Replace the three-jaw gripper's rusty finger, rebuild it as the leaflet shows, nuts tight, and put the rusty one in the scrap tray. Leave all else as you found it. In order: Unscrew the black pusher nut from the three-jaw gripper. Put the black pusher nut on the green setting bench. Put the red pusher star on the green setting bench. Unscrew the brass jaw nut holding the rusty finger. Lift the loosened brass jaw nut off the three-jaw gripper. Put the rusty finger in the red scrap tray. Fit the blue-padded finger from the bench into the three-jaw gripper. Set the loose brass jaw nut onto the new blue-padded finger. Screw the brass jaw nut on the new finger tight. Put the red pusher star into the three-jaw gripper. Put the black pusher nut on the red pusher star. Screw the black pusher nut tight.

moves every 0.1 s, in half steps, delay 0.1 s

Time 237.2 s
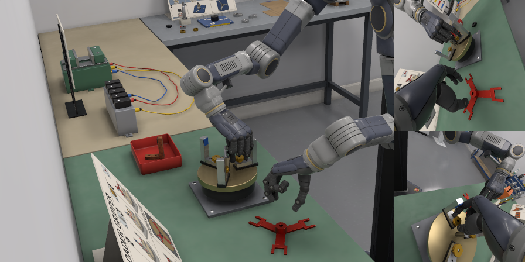C526 R515679569501600500579499439001t502535624i528558626m507544569r490541562l478541556e539636641 L539685521477596486573508432046t515484624i523423625m506423625r490459566l478461559e619663557

Rt509506498i494494497
Rt511506498i494494497
Rt511507498i494493497
Rt511508498i494493497
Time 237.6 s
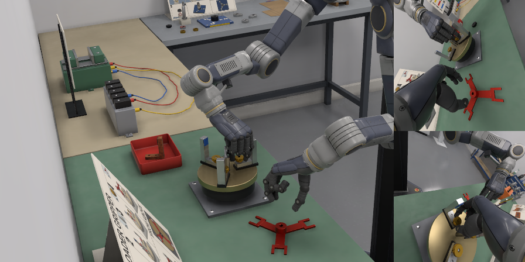C526 R515679569501600500579499439007t506531624i523561626m507544569r490541562l478541556e539636641 L539685521477596486573508432046t515484624i523423625m506423625r490459566l478461559e619663557

Rt510509497i495492497
Rt509510497
Rt504499500i498501500
Rt502496500i499504500
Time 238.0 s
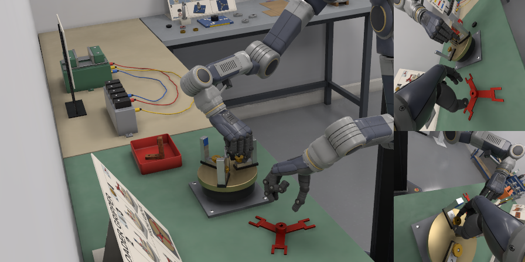C526 R515679569501600500579499439010t513529624i516563625m507544569r490541562l478541556e539636641 L539685521477596486573508432046t515484624i523423625m506423625r490459566l478461559e619663557

Rt501496500i500505500
Rt497498500i504503500
Rt491501500i510499500
Rt486505500i513495500
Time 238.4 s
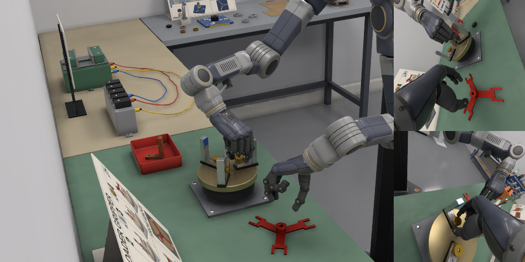C526 R515679569501600500579499439016t513525625i518568626m507544569r490541562l478541556e539636641 L539685521477596486573508432046t515484624i523423625m506423625r490459566l478461559e619663557

Rt487507500i512493500
Rt494508500i505493500
Rt503510499i498491498
Rt507511498i494489497
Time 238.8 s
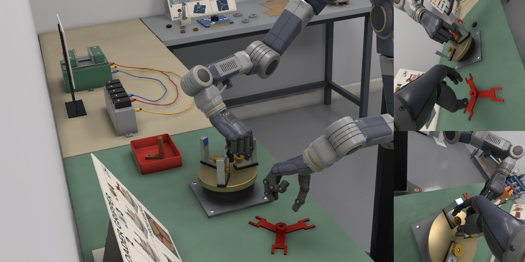C526 R515679569501600500579499439005t500532625i530560626m507544569r490541562l478541556e539636641 L539685521477596486573508432046t515484624i523423625m506423625r490459566l478461559e619663557

Rt509507499i495492498
hold
Rt509505500i496494498
Rt510505499i495494497
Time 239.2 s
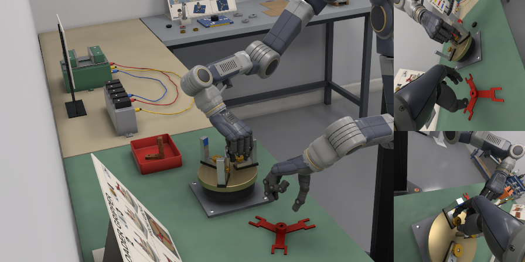C526 R515679569501600500579499439001t502535624i527558626m507544569r490541562l478541556e539636641 L539685521477596486573508432046t515484624i524423625m506423625r490459566l478461559e619663557

Rt510505498i494494497
Rt511506498i494494497
Rt511507498i494493497
Rt511508498i495492497
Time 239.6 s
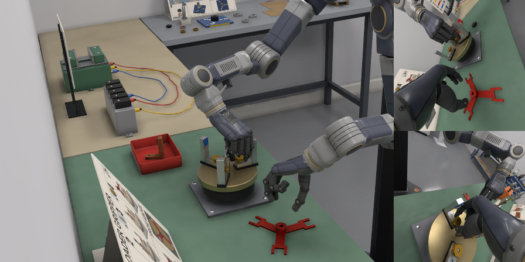C526 R515679569501600500579499439007t507531624i522561626m507544569r490541562l478541556e539636641 L539685521477596486573508432046t515484624i523423625m506423625r490459566l478461559e619663557

Ri496491497
Rt505500500i497501500
Rt502498500i498503500
Rt501496500i499505500
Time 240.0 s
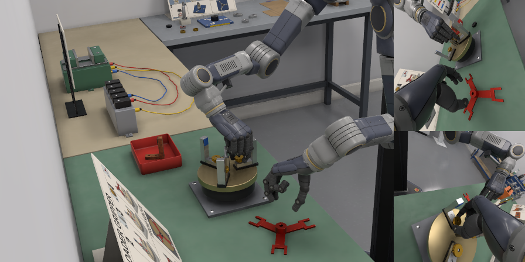C526 R515679569501600500579499439011t514528625i516564626m507544569r490541562l478541556e539636641 L539685521477596486573508432046t515484624i523423625m506423625r490459566l478461559e619663557

Rt498497500i502503500
Rt493499500i508501500
Rt487503500i512497500
Rt486507500i513494500
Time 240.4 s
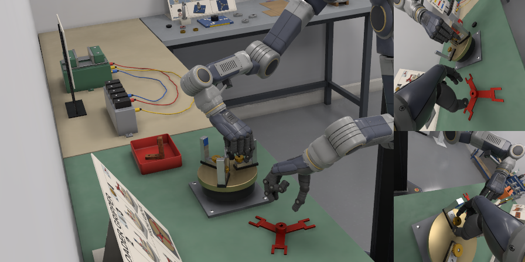C526 R515679569501600500579499439016t510525625i520567626m507544569r490541562l478541556e539636641 L539685521477596486573508432046t515484624i524423625m506423625r490459566l478461559e619663557

Rt492508499i508493499
Rt500509499i501492499
Rt506511499i496490498
Rt508510499i494490498
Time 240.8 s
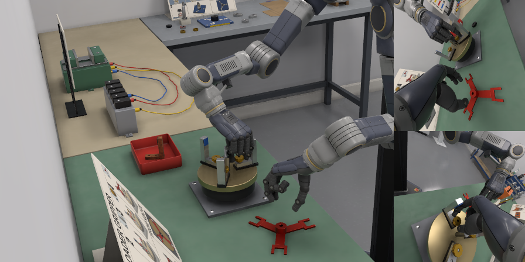C526 R515679569501600500579499439002t501534625i529559625m507544569r490541562l478541556e539636641 L539685521477596486573508432046t515484624i523423625m506423625r490459566l478461559e619663557

Rt508506500i495493498
Rt508505499
Rt509504499i495494497
Rt510505498i494494497
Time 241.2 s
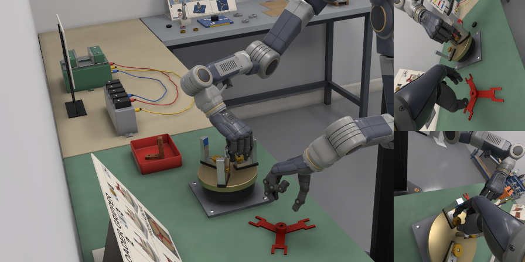C526 R515679569501600500579499439002t502535625i527558626m507544569r490541562l478541556e539636641 L539685521477596486573508432046t515484624i523423625m506423625r490459566l478461559e619663557

Rt511506498i494494497
Rt511507498i494493497
Rt510508498i495492497
Rt509509497i496491497
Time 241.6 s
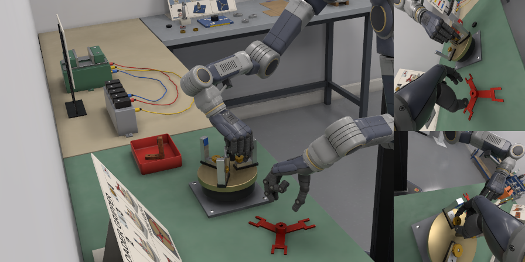C526 R515679569501600500579499439008t508530625i521562626m507544569r490541562l478541556e539636641 L539685521477596486573508432046t515484624i523423625m506423625r490459566l478461559e619663557

Rt508510497
Rt503499500i498502500
Rt502496500i499505500
Rt500496500i501505500
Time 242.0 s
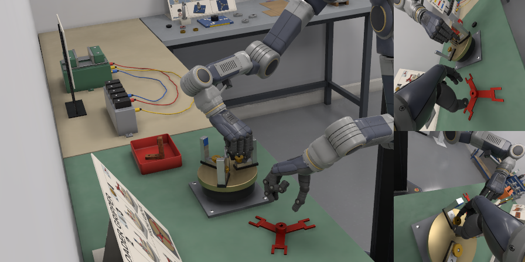C526 R515679569501600500579499439011t514528625i515564626m507544569r490541562l478541556e539636641 L539685521477596486573508432046t515484624i523423625m506423625r490459566l478461559e619663557

Rt495498500i505502500
Rt489502500i511498500
Rt486506500i513494500
Rt489508500i510493500
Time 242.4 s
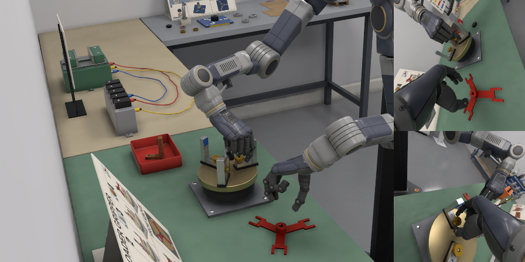C526 R515679569501600500579499439014t507526625i523566626m507544569r490541562l478541556e539636641 L539685521477596486573508432046t515484624i523423625m506423625r490459566l478461559e619663557

Rt497508499i504493499
Rt504510499i497491498
Rt508510499i495490498
Rt509506500i495492498
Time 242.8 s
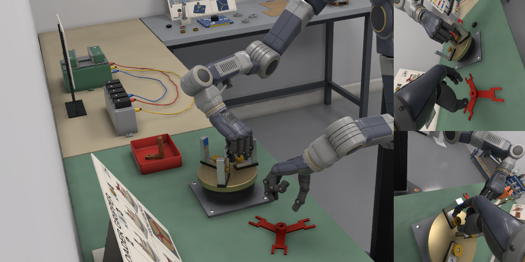C526 R515679569501600500579499439002t501535624i529558625m507544569r490541562l478541556e539636641 L539685521477596486573508432046t515484624i523423625m506423625r490459566l478461559e619663557

hold
R501500504t509505499i495494497
Rt510505499i494494497
Rt511505498i494494497
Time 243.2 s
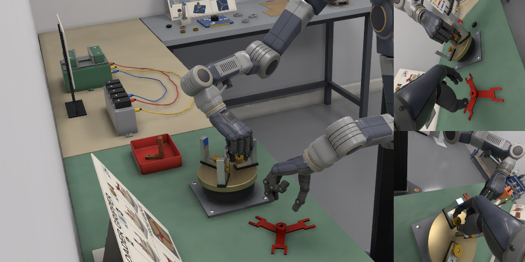C526 R515679569501600500579499439003t503534624i526559626m507544569r490541562l478541556e539636641 L539685521477596486573508432046t515484624i523423625m506423625r490459566l478461559e619663557

Rt511506498i494493497
Rt511507498i494492497
Rt510509498
Rt509509497i497491497
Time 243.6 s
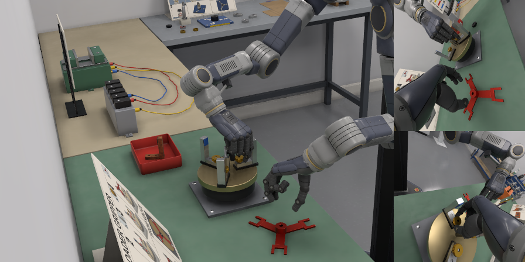C526 R515679569501600500579499439009t510530625i518563626m507544569r490541562l478541556e539636641 L539685521477596486573508432046t515484624i523423625m506423625r490459566l478461559e619663557

Rt504499500i498501500
Rt502496500i498503500
Rt501495500i499504500
Rt497497500i503503500
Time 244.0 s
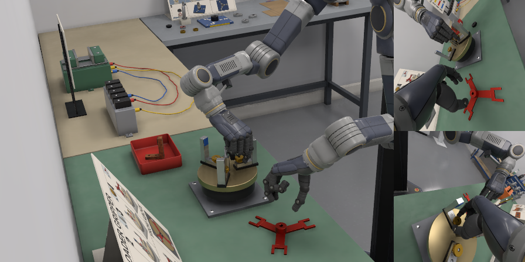C526 R515679569501600500579499439013t515527625i515565626m507544569r490541562l478541556e539636641 L539685521477596486573508432046t515484624i523423625m506423625r490459566l478461559e619663557

Rt491500500i509500500
Rt486505500i513496500
Rt487507500i513493500
Rt494508499i507493499
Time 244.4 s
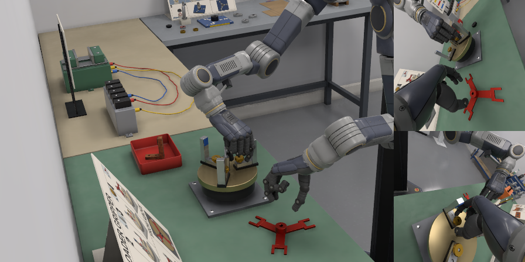C526 R515679569501600500579499439013t504527625i526565626m507544569r490541562l478541556e539636641 L539685521477596486573508432046t515484624i523423625m506423625r490459566l478461559e619663557

Rt502509499i500492498
Rt506511499i494490498
Rt508509499i494490498
Rt508506500i495493498
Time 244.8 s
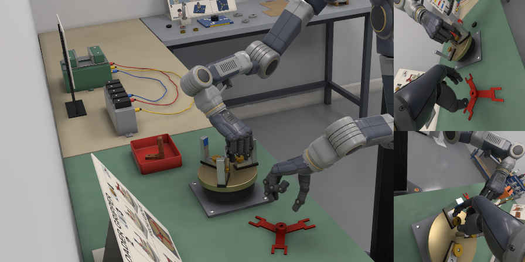C526 R515679569501600500579499439001t502535624i528558625m507544569r490541562l478541556e539636641 L539685521477596486573508432046t515484624i523423625m506423625r490459566l478461559e619663557

Rt509505499
Rt510505499i495494497
Rt510505498i494494497
Rt511506498i494494497
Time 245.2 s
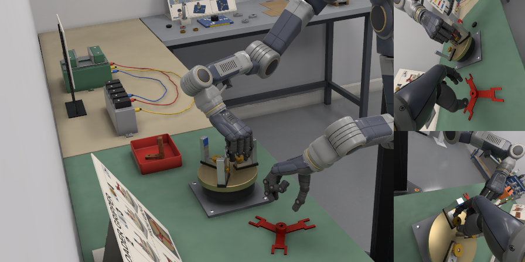C526 R515679569501600500579499439004t504533624i526560626m507544569r490541562l478541556e539636641 L539685521477596486573508432046t515484624i523423625m506423625r490459566l478461559e619663557

Rt511507498i494493497
Rt511508498i495492497
Ri495491497
hold
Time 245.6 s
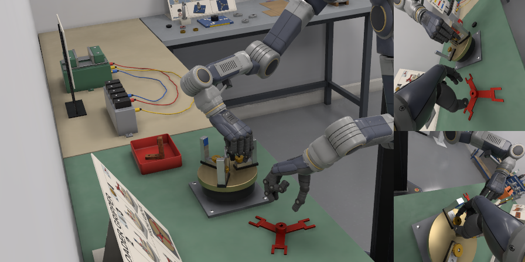C526 R515679569501600500579499439009t512529625i518563626m507544569r490541562l478541556e539636641 L539685521477596486573508432046t515484624i523423625m506423625r490459566l478461559e619663557

Rt502498500i498502500
Rt501495499i500505500
Rt499496500i502504500
Rt494498500i507502500
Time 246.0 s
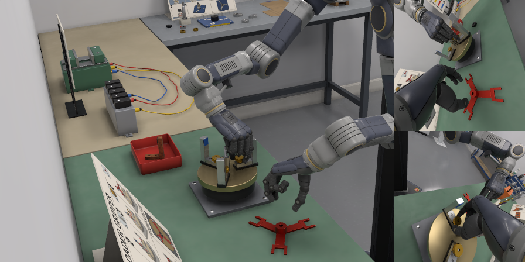C526 R515679569501600500579499439014t515526624i515566625m507544569r490541562l478541556e539636641 L539685521477596486573508432046t515484624i523423625m506423625r490459566l478461559e619663557

Rt488503500i512497500
Rt486507500i513494500
Rt490508500i509493500
Rt498509500i502492499
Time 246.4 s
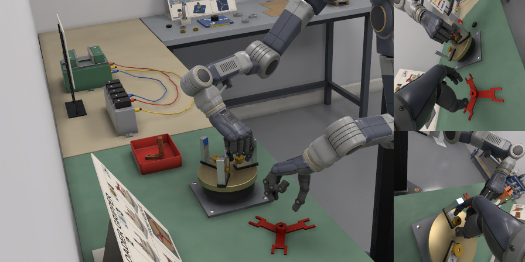C526 R515679569501600500579499439010t502529625i529563626m507544569r490541562l478541556e539636641 L539685521477596486573508432046t515484624i523423625m506423625r490459566l478461559e619663557

Rt505510499i496490498
Rt508510498i494490497
Rt509506499i495493498
Rt508505500
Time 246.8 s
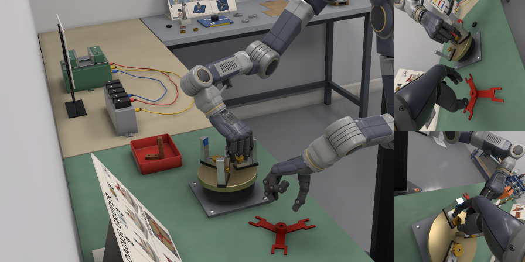C526 R515679569501600500579499439000t502536624i528558625m507544569r490541562l478541556e539636641 L539685521477596486573508432046t515484624i523423625m506423625r490459566l478461559e619663557

Rt509505500i495494498
Rt509505499i494494497
Rt511505498i494494497
Rt511506498i494493497
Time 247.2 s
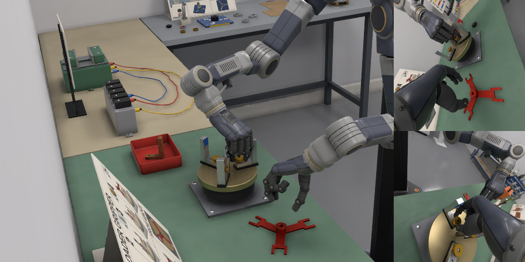C526 R515679569501600500579499439005t505532625i524560626m507544569r490541562l478541556e539636641 L539685521477596486573508432046t515484624i523423625m506423625r490459566l478461559e619663557

Rt511508497i495492497
Ri495491497
Rt508510497i497491497
Rt503499500i498501500
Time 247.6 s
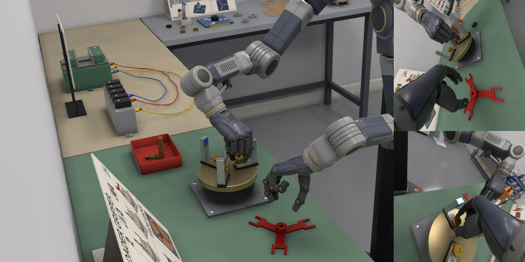C526 R515680569501600500579499439009t513529625i516563626m507544569r490541562l478541556e539636641 L539685521477596486573508432046t515484624i523423625m506423625r490459566l478461559e619663557

Rt502496500i500504500
Rt500496500i500505500
Rt496497500i504503500
Rt490501500i510499500
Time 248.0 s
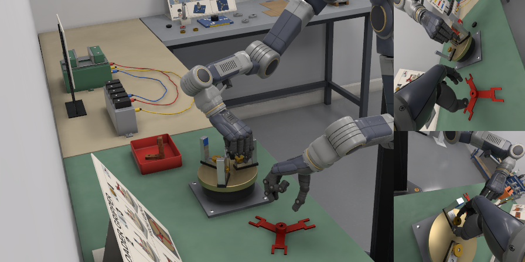C526 R515679569501600500579499439015t515526625i516567626m507544569r490541562l478541556e539636641 L539685521477596486573508432046t515484624i523423625m506423625r490459566l478461559e619663557

Rt486505500i513495500
Rt488507500i512493500
Rt495508499i505492499
Rt503510499i498491498
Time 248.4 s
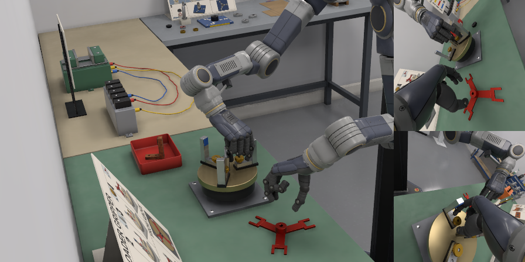C526 R515679569501600500579499439008t500530625i530562626m507544569r490541562l478541556e539636641 L539685521477596486573508432046t515484624i523423625m506423625r490459566l478461559e619663557

Rt507511499i494489498
Rt509506500i495492498
Ri495493498
Rt509505499
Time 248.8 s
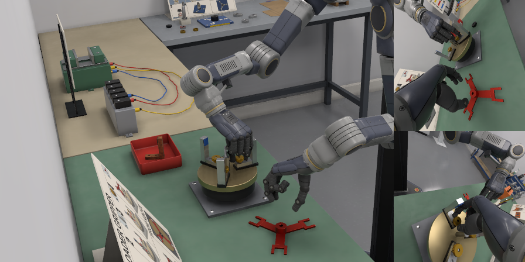C526 R515679569501600500579499439001t502535625i528558626m507544569r490541562l478541556e539636641 L539685521477596486573508432046t515484624i523423625m506423625r490459566l478461559e619663557

Rt509505499i495494497
Rt510506498i495494497
Rt511507498i494493497
Rt511507498i494493497
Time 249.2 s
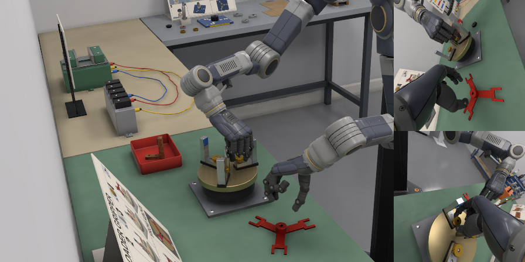C526 R515679569501600500579499439006t506532625i524561626m507544569r490541562l478541556e539636641 L539685521477596486573508432046t515484624i523423625m506423625r490459566l478461559e619663557

Rt510508498i494492497
Rt509509497
Rt504499500i497500500
Rt502497500i499503500
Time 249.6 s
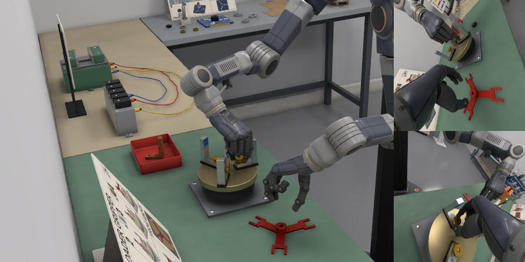C526 R515679569501600500579499439010t514529625i516563626m507544569r490541562l478541556e539636641 L539685521477596486573508432046t515484624i523423625m506423625r490459566l478461559e619663557

Rt501495500i499505500
Rt498497500i502503500
Rt492499500i507501500
Rt487504500i512496500
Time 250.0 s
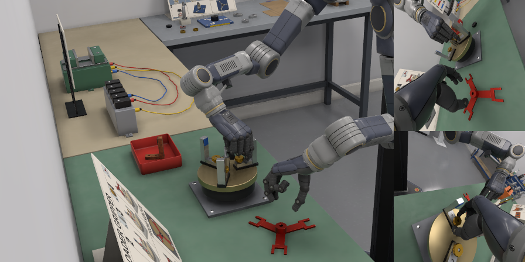C526 R515679569501600500579499439016t515525625i516567626m507544569r490541562l478541556e539636641 L539685521477596486573508432046t515484624i523423625m506423625r490459566l478461559e619663557

Rt486507500i513493500
Rt492508499i508493499
Rt500509499i501492498
Rt506510499i496490498
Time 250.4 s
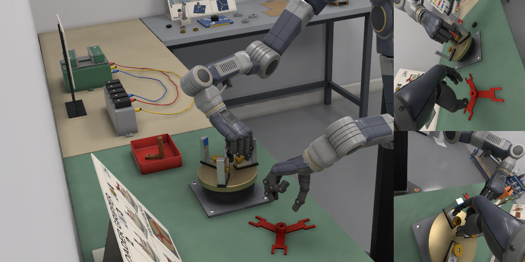C526 R515679569501600500579499439006t500532625i530560625m507544569r490541562l478541556e539636641 L539685521477596486573508432046t515484624i523423625m506423625r490459566l478461559e619663557

Rt508510499i494490498
Rt508506500i495493498
Rt509505500
Rt510505499i495494497
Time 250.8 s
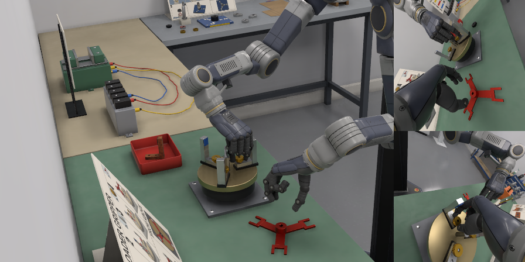C526 R515679569501600500579499439002t502535625i527558626m507544569r490541562l478541556e539636641 L539685521477596486573508432046t515484624i523423625m506423625r490459566l478461559e619663557

Rt510505498i494494497
Rt511506498i493493497
Rt511506498i494493497
Rt511508498i495492497
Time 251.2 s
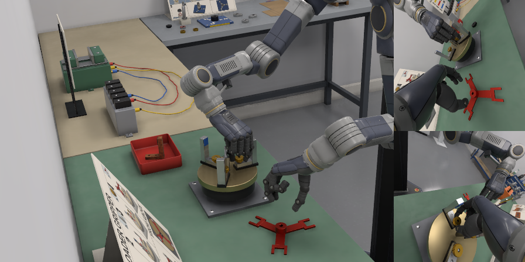C526 R515679569501600500579499439006t506532624i523561626m507544569r490541562l478541556e539636641 L539685521477596486573508432046t515484624i523423625m506423625r490459566l478461559e619663557

Rt509509497i496491497
Rt508510497
Rt503498500i498501500
Rt501495500i499504500
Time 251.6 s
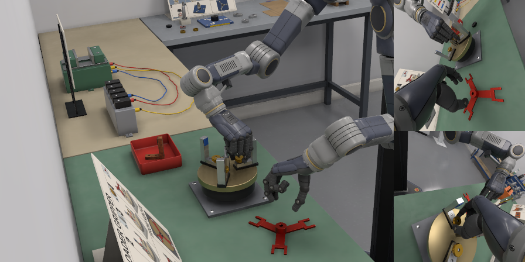C526 R515679569501600500579499439010t514529624i515563626m507544569r490541562l478541556e539636641 L539685521477596486573508432046t515484624i524423625m506423625r490459566l478461559e619663557

Ri501504500
Rt495498500i506502500
Rt489502500i511499500
Rt485506500i513495500
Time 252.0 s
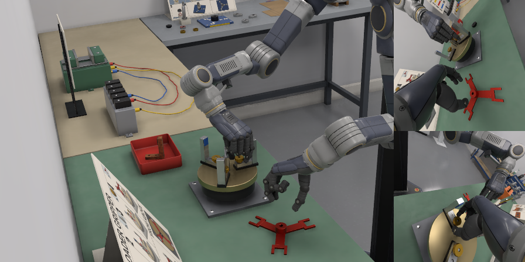C526 R515679569501600500579499439016t512525625i519567626m507544569r490541562l478541556e539636641 L539685521477596486573508432046t515484624i523423625m506423625r490459566l478461559e619663557

Rt489508500i510493500
Rt497508500i504492499
Rt504510499i497491498
Rt507510499i494490498
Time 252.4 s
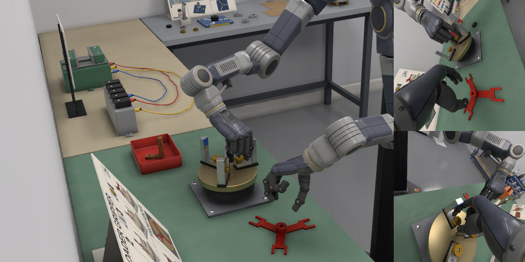C526 R515679569501600500579499439005t500532625i530560626m507544569r490541562l478541556e539636641 L539685521477596486573508432046t515484624i523423625m506423625r490459566l478461559e619663557

Rt509506499
Ri496493498
Rt509505499i495493497
Rt510506499i495494497
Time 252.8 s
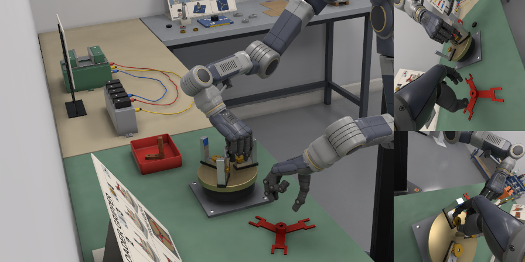C526 R515679569501600500579499439002t503534624i527558626m507544569r490541562l478541556e539636641 L539685521477596486573508432046t515484624i523423625m506423625r490459566l478461559e619663557

Rt510506499i494494497
Rt511507498i494493497
Rt511507498i494492497
Rt511508498i495491497
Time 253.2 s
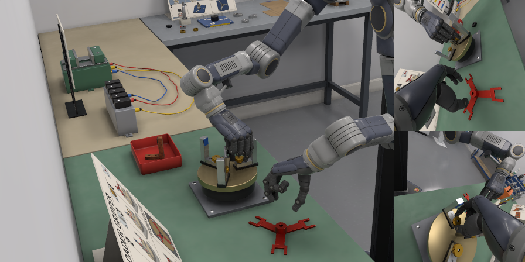C526 R515679569501600500579499439007t507532625i522562626m507544569r490541562l478541556e539636641 L539685521477596486573508432046t515484624i523423625m506423625r490459566l478461559e619663557

hold
Rt504499500i497500500
Rt502497499i499503499
Rt501495499i500504499
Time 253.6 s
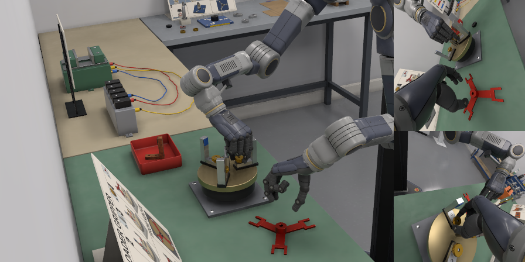C526 R515679569501600500579499439010t514529625i516564626m507544569r490541562l478541556e539636641 L539685521477596486573508432046t515484624i523423625m506423625r490459566l478461559e619663557

Rt497497499i503503499
Rt491500500i509500500
Rt487504500i513496500
Rt487507500i513493500
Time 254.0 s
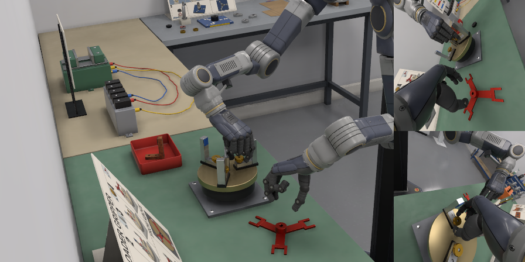C526 R515679569501600500579499439015t509525624i521567625m507544569r490541562l478541556e539636641 L539685521477596486573508432046t515484624i523423625m506423625r490459566l478461559e619663557

Rt493508500i506493500
Rt501509500i499492499
Rt506511499i495490498
Rt508510499i495490498
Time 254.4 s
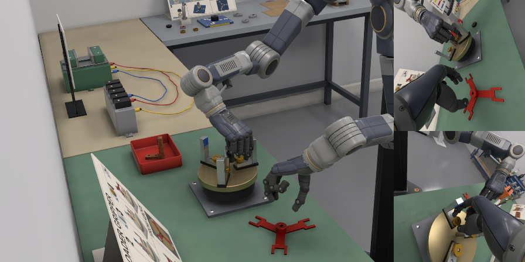C526 R515679569501600500579499439002t501534624i529558625m507544569r490541562l478541556e539636641 L539685521477596486573508432046t515484624i523423625m506423625r490459566l478461559e619663557

Rt508506500i495493498
Rt509505500
Rt509505499i494494497
Rt510505498i494494497
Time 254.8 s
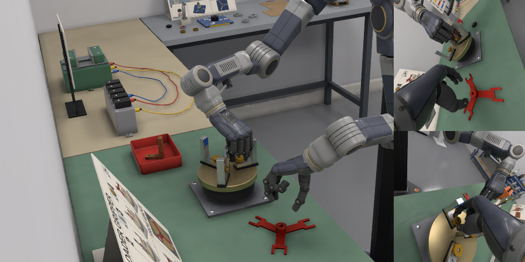C526 R515679569501600500579499439003t503534625i527559626m507544569r490541562l478541556e539636641 L539685521477596486573508432046t515484624i523423625m506423625r490459566l478461559e619663557

Rt511506498i494494497
Rt511507498i494493497
Rt510508497i495492497
Rt509509497i496491497
